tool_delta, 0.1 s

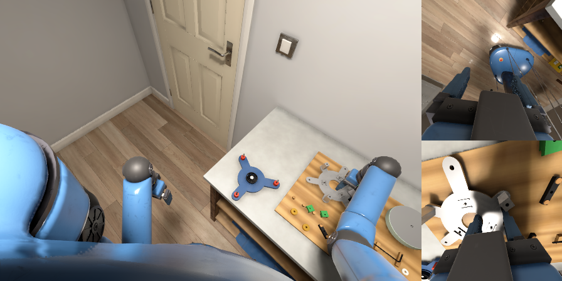R 559 805 285, 0 100 0, 73 0 -69, 48. L -200 726 240, 0 100 0, 95 0 -31, 94. Base. Camera 836, 0 83 56, 100 0 0

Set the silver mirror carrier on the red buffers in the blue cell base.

R498496482500500499490 L500500500 B500500500
